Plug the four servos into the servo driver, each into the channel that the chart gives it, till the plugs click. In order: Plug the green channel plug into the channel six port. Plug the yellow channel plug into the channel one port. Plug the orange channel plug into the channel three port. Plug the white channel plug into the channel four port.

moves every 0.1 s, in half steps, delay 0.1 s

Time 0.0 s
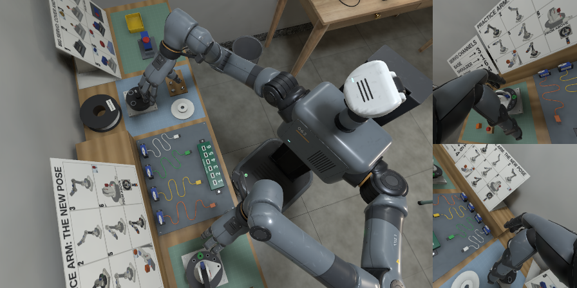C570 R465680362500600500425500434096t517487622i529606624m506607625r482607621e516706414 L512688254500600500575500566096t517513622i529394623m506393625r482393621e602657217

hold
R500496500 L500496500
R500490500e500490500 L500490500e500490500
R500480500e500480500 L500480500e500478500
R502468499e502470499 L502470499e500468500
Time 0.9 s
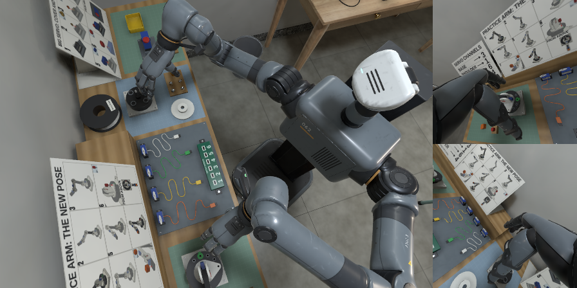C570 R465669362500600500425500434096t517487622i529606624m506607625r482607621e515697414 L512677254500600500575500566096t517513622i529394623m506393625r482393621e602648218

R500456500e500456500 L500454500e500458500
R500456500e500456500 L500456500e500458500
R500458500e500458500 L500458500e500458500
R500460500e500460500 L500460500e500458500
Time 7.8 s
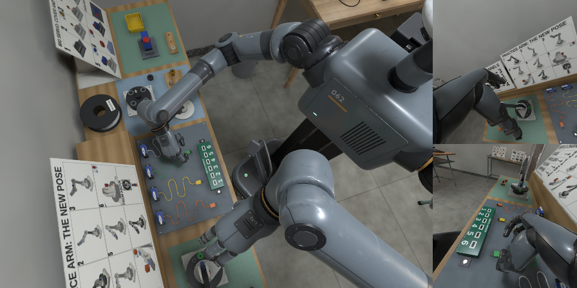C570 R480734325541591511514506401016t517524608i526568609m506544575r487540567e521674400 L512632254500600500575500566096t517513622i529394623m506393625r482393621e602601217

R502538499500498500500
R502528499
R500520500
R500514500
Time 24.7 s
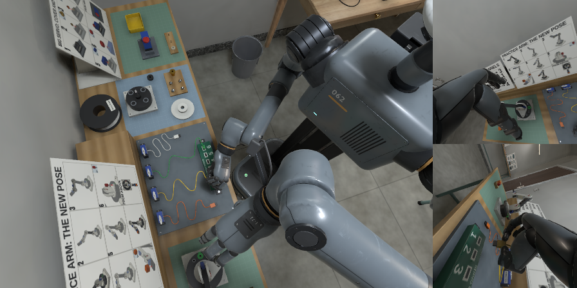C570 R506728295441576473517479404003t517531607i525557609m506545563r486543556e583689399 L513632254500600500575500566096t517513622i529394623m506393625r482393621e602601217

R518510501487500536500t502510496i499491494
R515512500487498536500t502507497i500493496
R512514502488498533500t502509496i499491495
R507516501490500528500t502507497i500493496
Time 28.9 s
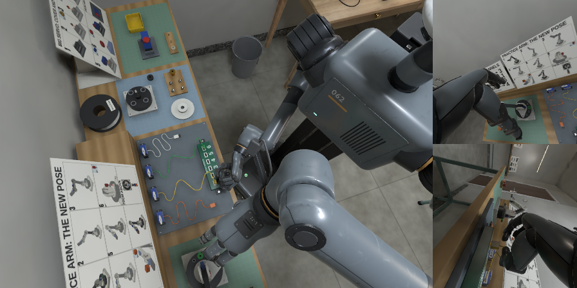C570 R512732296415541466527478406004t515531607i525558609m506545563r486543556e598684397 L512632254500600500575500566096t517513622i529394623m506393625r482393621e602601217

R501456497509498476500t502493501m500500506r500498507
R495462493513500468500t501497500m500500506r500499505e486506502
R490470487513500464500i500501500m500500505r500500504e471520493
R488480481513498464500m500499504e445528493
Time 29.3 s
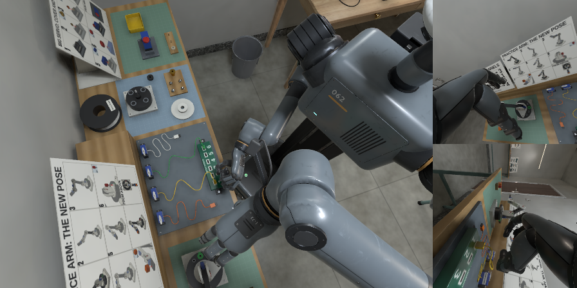C570 R513724295423556469524480405016t517524608i526568609m506544571r487540564e597683400 L512632254500600500575500566096t517513622i529394623m506393625r482393621e602601217

R486488478513498464500r500500502e431534486
R483496475513500464500
R481502471515500463500
R482502469515498463500
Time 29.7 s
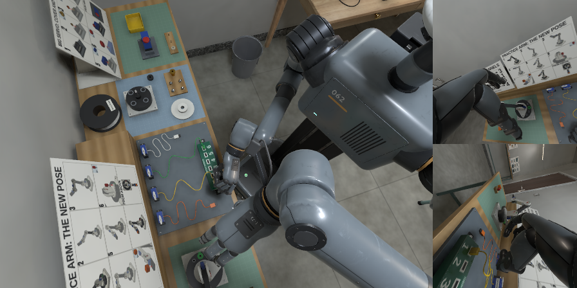C570 R511721292439575474520483404015t517524608i526568609m506544574r487540566e585690396 L512632254500600500575500566096t517513622i529394623m506393625r482393621e602601217

R484500468515498463500t501500500e408524463
R484500468515500463500e404518463
R484502468515500463500
R488504466512500462500
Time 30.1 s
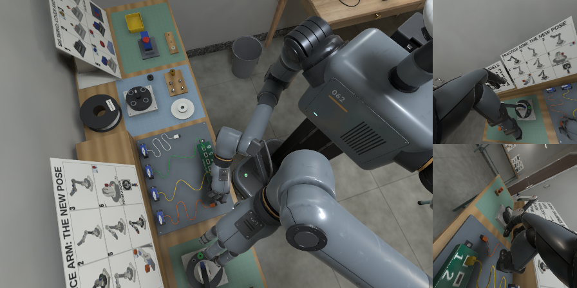C570 R508722284465592484516489402015t517524608i526568609m506544574r487540567e566696387 L513632254500600500575500566096t517513622i529394623m506393625r482393621e602601217

R490508467513500464500
R491514469513498464500
R491524474513498464500
R492532475513498464500e447492458
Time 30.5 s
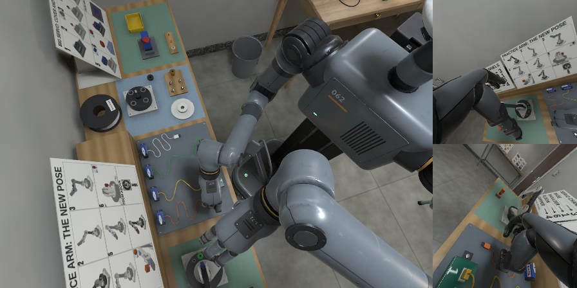C570 R506725277492599494515495401015t518524608i526568609m506544574r487540567e553697375 L513632254500600500575500566096t517513622i529394623m506393625r482393621e602601217

R493540479515500463500e440488467
R493544483515500463500e448486466
R494546487513500464500
R496542491512500467500
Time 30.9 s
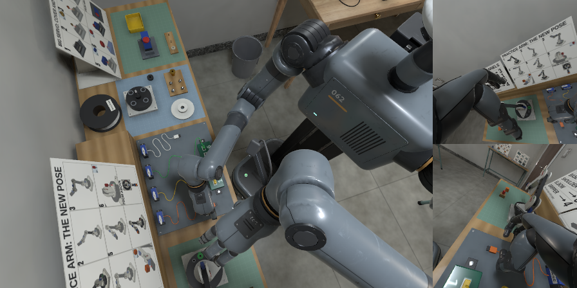C570 R505733273520598505515502401015t518524608i526568609m506544574r487540567e541695366 L512632254500600500575500566096t517513622i529394623m506393625r482393621e602601217

R498538496510500472500
R500532500507500482500
R500526500502500490500
R500520500
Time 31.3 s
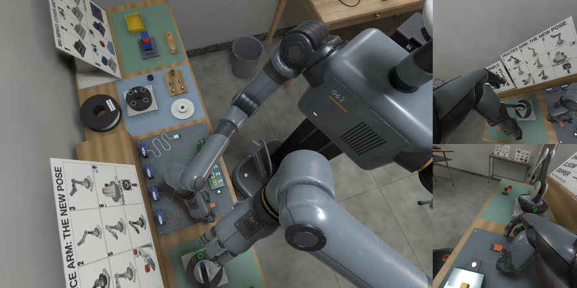C570 R506742272540591512516506401015t518524608i526568609m506544574r487540567e536693358 L512632254500600500575500566096t517513622i529394623m506393625r482393621e602601217

R500510500500500500500
hold
R500500500
hold
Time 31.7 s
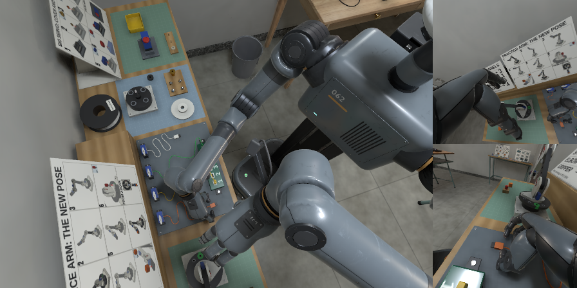C570 R506744272541590512516506401015t518524608i526568609m506544574r487540567e535692358 L512632254500600500575500566096t517513622i529394623m506393625r482393621e602601217

hold
hold
R503506503500504500500
R506514504500508500500
R505514502
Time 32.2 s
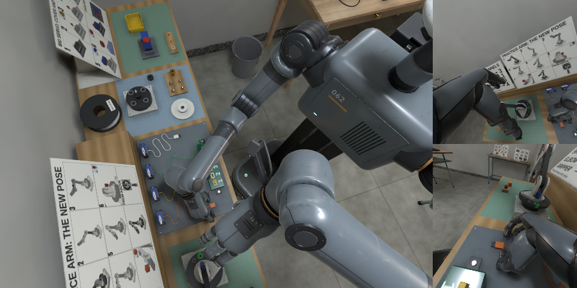C570 R506745273541590511514506401015t518524608i526568609m506544574r487540567e536693358 L512632254500600500575500566096t517513622i529394623m506393625r482393621e602601217

R504512500
R502508499500502500500
R500504500
hold
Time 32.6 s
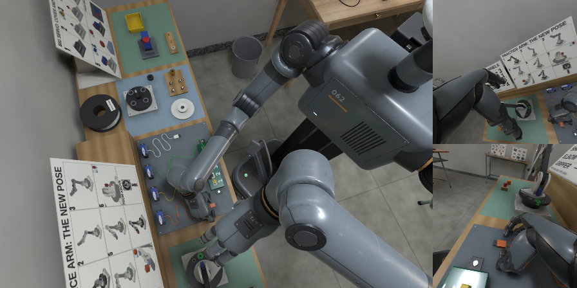C570 R507747273542590510512506401015t518524608i526568609m506544574r487540567e537693359 L512632254500600500575500566096t517513622i529394623m506393625r482393621e602601217

Rt500503500i500498500
Rt499505500i499495500
hold
Ri499495500
Ri500495500
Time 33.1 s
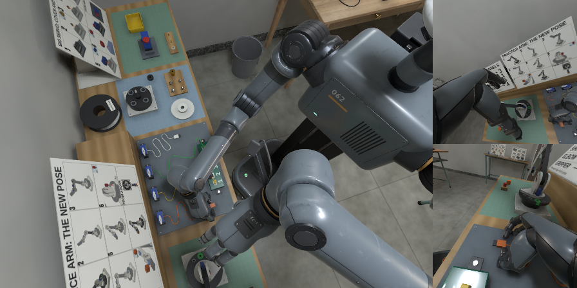C570 R507747273542590510512506401009t517528608i525564609m506544574r487540567e538693359 L512632254500600500575500566096t517513622i529394623m506393625r482393621e602601217

Rt500502500i500495500
Rt500502500i500495500
Rt500503500i500495500
Rt500499500i500499500
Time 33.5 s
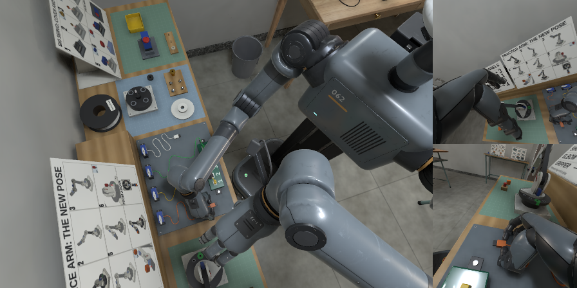C570 R506747273542590510512506401005t518530607i525558609m506544574r487540567e538693359 L512632254500600500575500566096t517513622i529394623m506393625r482393621e602601217

Rt501504498i500495497m500500499r500500499
Rt501511495i499490493m500500497r500500497
R500502500t501513495i499489493
Rt501508497i500493496m500500497r500500497
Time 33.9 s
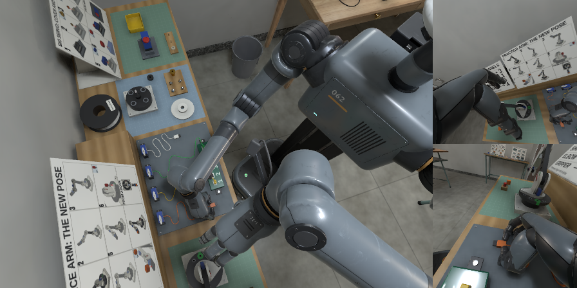C570 R506747273542590510512506401003t518531607i525557608m506544573r487540565e538693359 L512632254500600500575500566096t517513622i529394623m506393625r482393621e602601217

Rt501506498i500494497m500500497r500500497
Rt501507497i500493496m500500497r500500497
Rt501506498i500494497m500500497r500500497
Rt501507497i500493496m500500497r500500497
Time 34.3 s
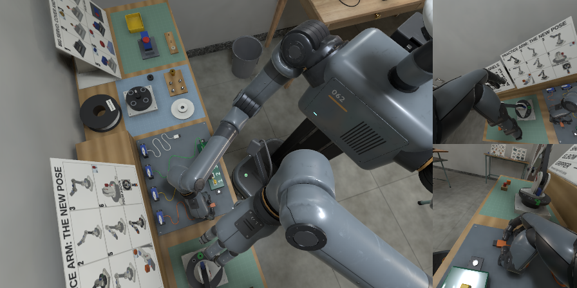C570 R506747273542590510512506401003t518531607i525557608m506544569r487540561e537693359 L513632254500600500575500566096t517513622i529394623m506393625r482393621e602601217

Rt501510496i499491494m500500497
R500498500t501512495i499489493m500500497r500501498
R500492500499500503500t502513494i499488492m500500497r500501498
R500482500498500510500t502512495i499489493m500501498
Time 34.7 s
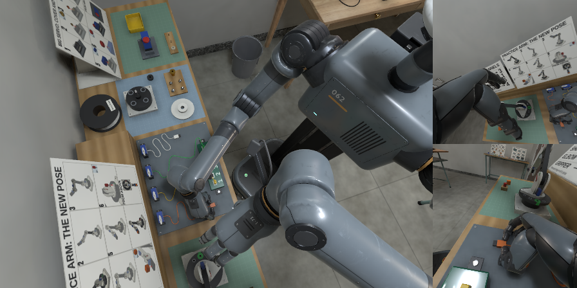C570 R506747273542590510512506401003t517531607i525557608m506544565r487541558e538693359 L512632254500600500575500566096t517513622i529394623m506393625r482393621e602601217

R500474500494500516500t501507497i499493496m500501498r500501498
R501464502491500524500t501505498i500495497
R501454506489500531500r500501499
R499444513488500533500i499494497r500501500
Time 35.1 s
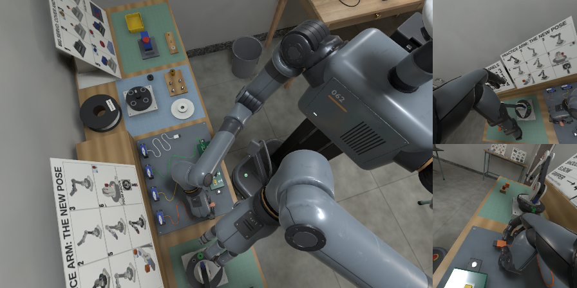C570 R506741273528596505511502401004t517531607i525557608m506545563r487542556e540695363 L512632254500600500575500566096t517513622i529394623m506393625r482393621e602601217

R497440519486500534500t502507497i500493495
R493438525486500534500t502509497i499491495
R492438532486500534500t502511496i499490494e530502548
R491442539488500533500t502512495i499489493e534500548
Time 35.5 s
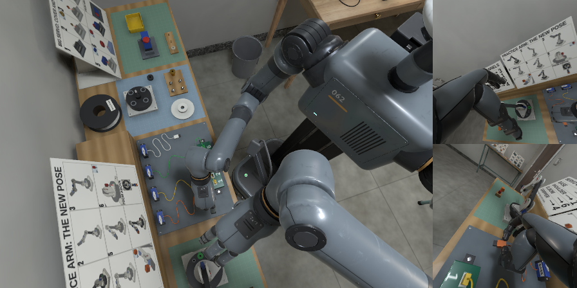C570 R504728277502600495511495401003t517531607i525557608m506545563r486543556e546696373 L512632254500600500575500566096t517513622i529394623m506393625r482393621e602601217

R491450541489500535500t502514494i499487492
R493464544487500536500
R494476546487500536500t503516493i499485491
R495486548486500534500i499484491
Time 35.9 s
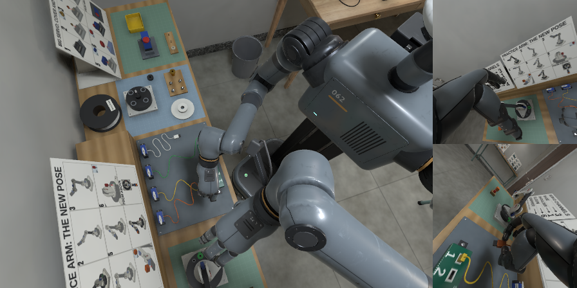C570 R501718286476596486513489401003t517531607i525557609m506545563r486543556e554695385 L512632254500600500575500566096t517513622i529394623m506393625r482393621e602601217

R497490549486500534500
R501494552487500536500
R504498550487502536500
R510504548487502536500
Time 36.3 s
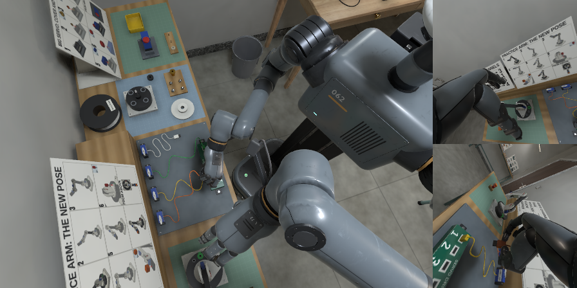C570 R500715296452584477517483403003t517531607i525557609m506545563r486543556e566691400 L512632254500600500575500566096t517513622i529394623m506393625r482393621e602601217

R513512545487500536500
R515526539487500536500
R515540535486500534500
R516548528486500534500
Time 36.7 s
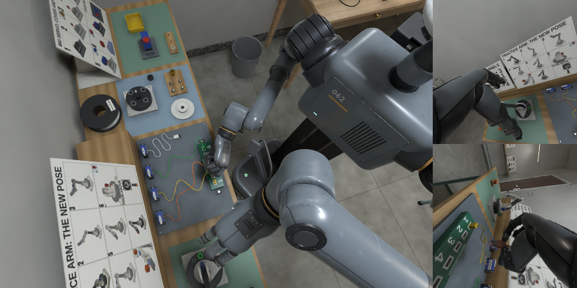C570 R502718305431566470521478405003t517531607i525557610m506545563r486543556e581682411 L513632254500600500575500566096t517513622i529394623m506393625r482393621e602601217

R516550521489502535500t502514494i499486491
R514546512489502531500t502513495i499487492
R510542502491500524500t501508497i499492495
R504538500494500516500
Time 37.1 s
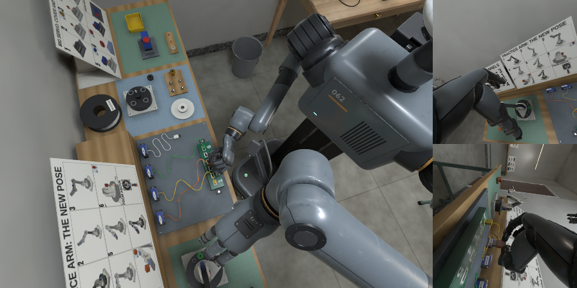C570 R505727309418545465526476407003t517531608i525557610m506545563r486543556e590678412 L513632254500600500575500566096t517513622i529394623m506393625r482393621e602601217

R502532499t502507497
R500522500
R500514500500500500500
hold
